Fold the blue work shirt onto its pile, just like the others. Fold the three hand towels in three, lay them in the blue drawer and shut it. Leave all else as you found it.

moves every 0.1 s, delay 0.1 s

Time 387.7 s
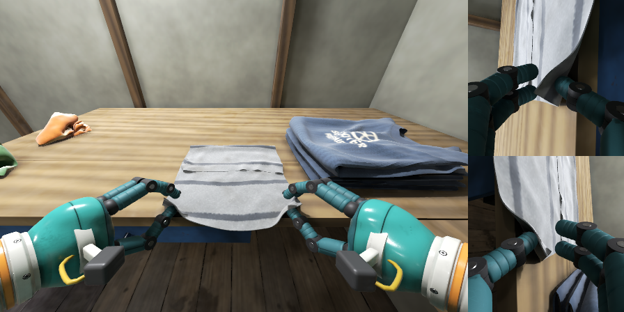C532 R526553295451536579500409542015t500483645i512517646m488516646e614488261 L471553296550537578500591458013t500515645i512486647m488485647e403542187 E500532

Rt500504500i500495500m500496500 L500501499t500495500m500506500
Rt500503501m500496501 Li500506500m500505500
Rt500504500i500496500m500496500 Lt500495500i500506500m500506500
Rt500504500i500495500m500496500 Lt500495500i500506500m500506500
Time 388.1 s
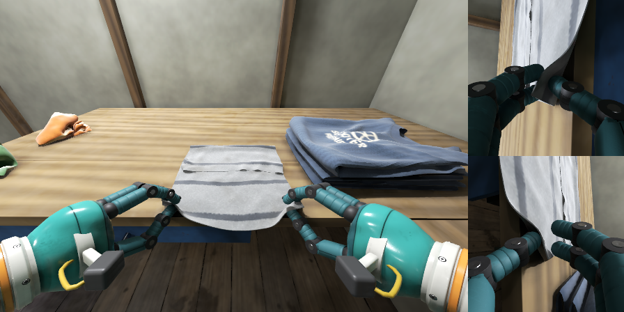C532 R526554294451536579500409542008t500487645i512513646m488512646e614489261 L471554296550536578500591458002t500510646i512491647m488491647e403542186 E500532

R501500500t500505500m500495500 Lt500495500i500506500m500506500
Rt500504500i500495500m500495500 Lt500495500i500506500m500506500
Rt500505500i500495500m500495500 Lt500497499i500503499m500503499
Rt500505500i500495500m500495500 Lt500491496i500508496m500508496
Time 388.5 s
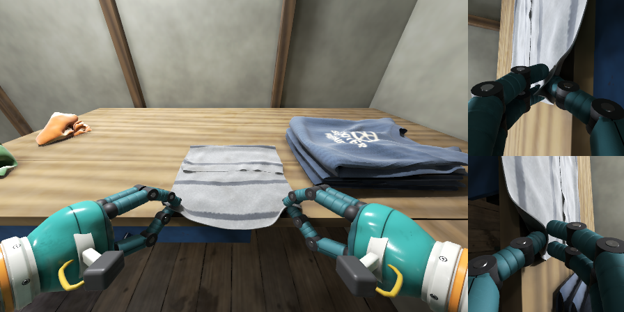C532 R526554294451536579500409542000t500492646i512508647m488507647e614489261 L471554296550537578500591458000t500508647i512495648m488495648e403542187 E500532

Rt500506500i500494500m500494500 Lt500486493i500512494m500512494
Rt500502499i500493499m500493499 Lt500483492i500514494m500514494
Rt500507497i500494498m500493497 Li500514494m500513494
Rt500513494i500490496m500489495
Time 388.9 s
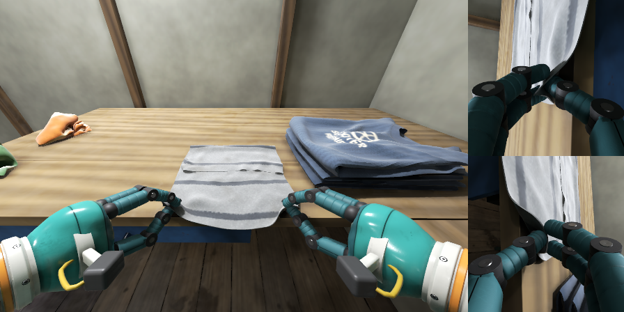C532 R526554294451536579500409542000t500492648i512506648m488506649e614489261 L471554296550537578500591458000t500507646i512496648m488496647e403542186 E500532

Rt500519491i500488493m500486493
Ri500488494
hold
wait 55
R500495502497500500500 L500495502497500500500
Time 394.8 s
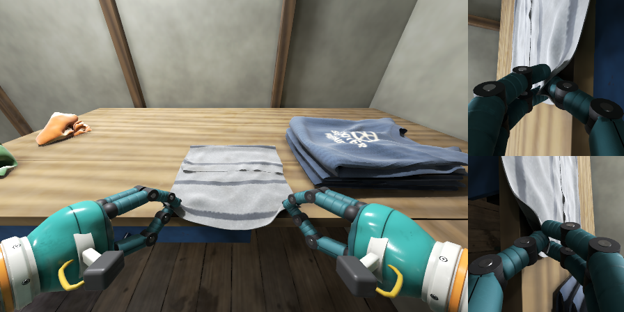C532 R526554294451536579500409542000t500494647i512504647m488504648e614489261 L471554296550537578500591458000t500507647i512496648m488497647e403542186 E500532

R501489505494500500500e502479505 L500489504494500500500
R501483508492499500500 L499483506492500500500
R501480510490499499500 L499481508490500500500
R500479512489500499500 L500479511489500500500
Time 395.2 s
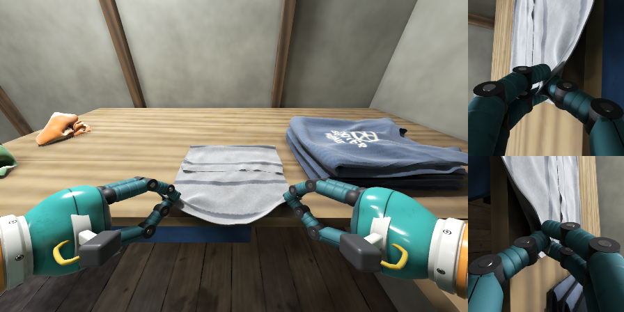C532 R526550296450542576500413549000t500494646i512504647m488504648e615481262 L471549297550542575500587451000t500507647i512496648m488497647e402542192 E500532

R500480512489500500500 L500479513489500500500e500501540
R500481514489500500500 L500481515490500500500
R500481516489500500500 L501482516490500500500
R500482518489500500500e494463502 L500483517489500500500
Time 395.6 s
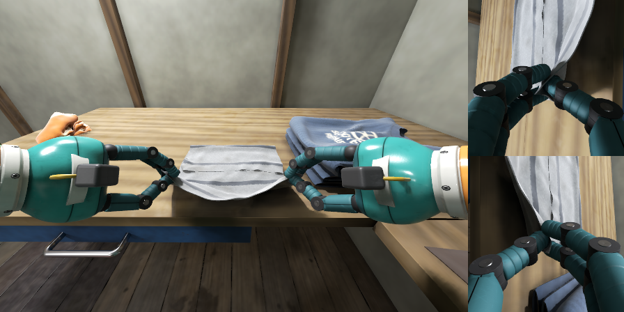C532 R526541301450554568500422562000t500494646i512504647m488504648e616465262 L471541302550554568500578438000t500506647i512496648m488497647e401542209 E500532

R500484518489500500500e491464502 L500485518489500500500
R500486520489500500500e489467502 L499486520489500500500
R500487521489500500500 L500487521489500500500
R500491522489500499500 L500490522489500501500
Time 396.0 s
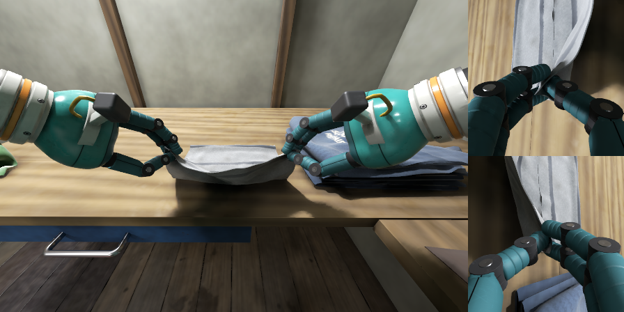C532 R526534309450564558500433574000t500494646i512504647m488504648e613450263 L471534310550564558500567426000t500506646i512496648m488497647e402538228 E500532

R500492523489500499500 L499492523489500500500e508486536
R499494523489500500500 L499494524489500500500e510486533
R499495523489500500500 L500495524489500500500e510484531
R500497524489500500500 L500496524490500500500e509483529
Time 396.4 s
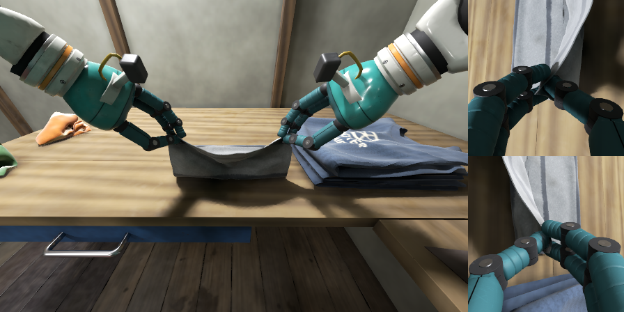C532 R526531319450573546500447585000t500494646i512504647m488504648e604437266 L470531320550573546499553415000t500506646i512496648m488497647e405532244 E500532

R500499524490500500500 L500499524490500500500e509484527
R500503524490500499500 L500503523490500500500e510485525
R499504525491501500500e460494513 L501504524490499500500e511484523
R499506523491501500500e474507512 L500506522491499500500e511484520
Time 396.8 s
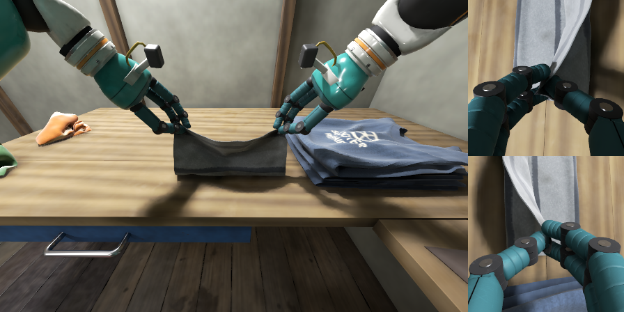C532 R526530329450580534500461592000t500494646i512504647m488504648e585426272 L471530330550580533499539408000t500506646i512496648m488497647e409524256 E500532

R500509521491500499500e482515513 L500508521492500500500e511485518
R501512520491500499500e485519513 L500511520492500500500e511487517
R500515519492500500500 L500513520493500500500e511488516
R500516518493500500500 L500515519493500500500e512488514
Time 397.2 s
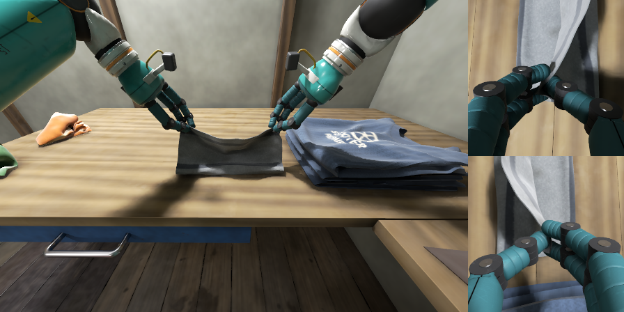C532 R526534339450584523500474597000t500495646i512504647m488504648e575432277 L471534339550584522500526403000t500506646i512496648m488497647e414518265 E500532

R500516517494500500500 L500516518494500500500
R500517515494500500500 L500517516494500501500
R501520513494501500500 L500519514494499501500
R500520513495501500500 L500519512495499500500
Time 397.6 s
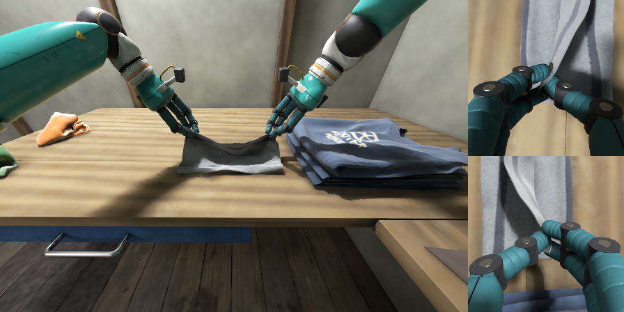C532 R526542346450586513500484599000t500495646i512504647m488504648e569443283 L471542347550586513499515401000t500506646i512496648m488497647e420512271 E500532

R500519511496500500500e497531506 L500520509496500500500
R500516507e501526504 L500517506
R500512504499500500500e501517502 L500511504499500500500
L499505502
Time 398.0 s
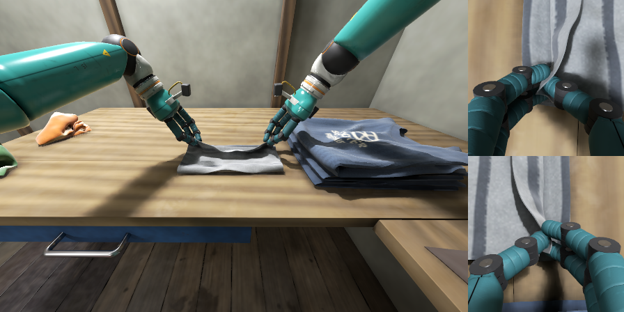C532 R526550350450586508500491600000t500495646i512504647m488504648e567456286 L471550351550586508499509400000t500506646i512496648m488497647e425509274 E500532

hold
hold
R500500500
hold
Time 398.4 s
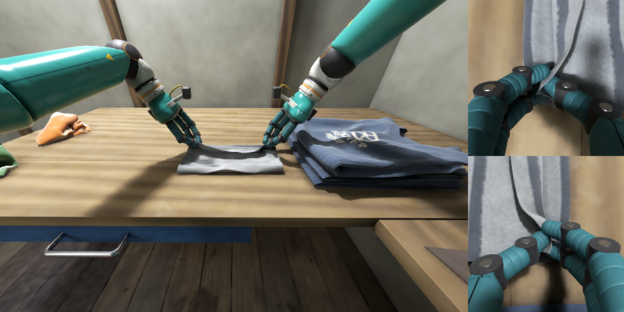C532 R526551351450586508500491600000t500495646i512504647m488504648e567458286 L471551352550586507499509400000t500506646i512496648m488497647e425508275 E500532

hold
hold
R500500501
hold
hold
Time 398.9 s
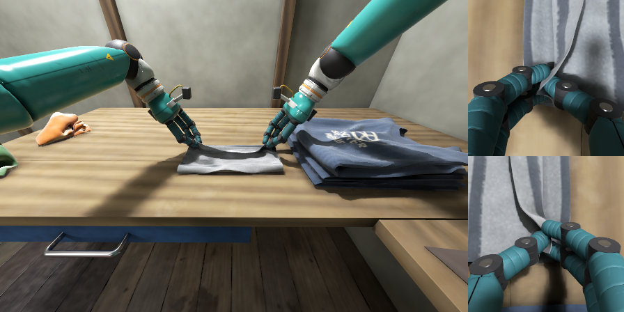C532 R526551351450586508500491600000t500495646i512504647m488504648e567458286 L471551352550586507499509400000t500506646i512496648m488497647e425508275 E500532

hold
R501499500499500499500 L499499500499499502500
R503499501497501497500 L498499500497499503500
R504499501496501497500e497504500 L497498500496500503500
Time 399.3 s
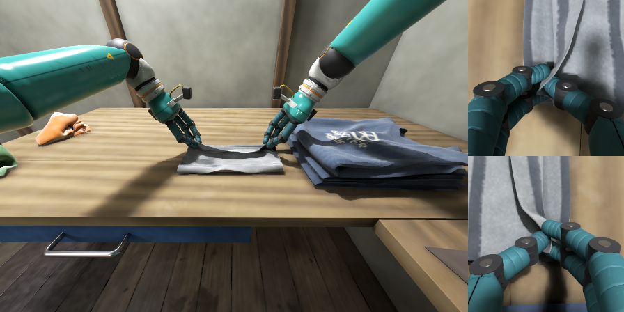C532 R527551351451587507500492600000t500495646i512504647m488504648e566458286 L470551352548587507500508400000t500506646i512496648m488497647e425508275 E500532

R503499500497500497500e499504500 L497499500497500503500
R502499500498500498500 L498500500498500502500
L500500500499500501500
hold
